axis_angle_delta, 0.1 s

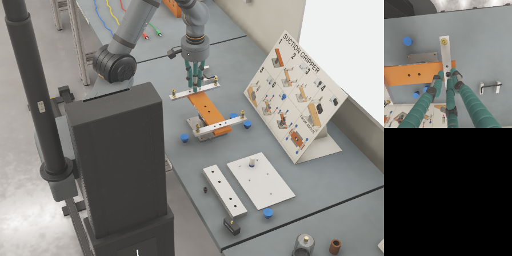R 295 -405 125, 0 0 -100, 80 60 0, 23. Base. Camera -1055 227 1273, 67 -31 -67, -41 -91 0

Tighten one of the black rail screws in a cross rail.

rotation: 0.00 0.00 1.00 28.5
